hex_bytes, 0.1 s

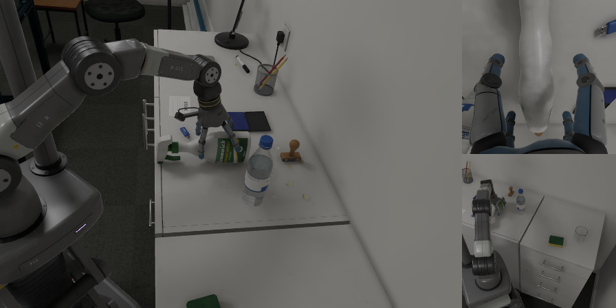R 36 643 774, 23 97 3, 57 -16 81, 126, tips 0 -73 123, 72 0 123, 0 72 123, -72 0 123. Camera 723, 8 66 74, 99 -12 0

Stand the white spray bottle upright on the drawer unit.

8067F8878800800800000800800800800800800800800800800800800
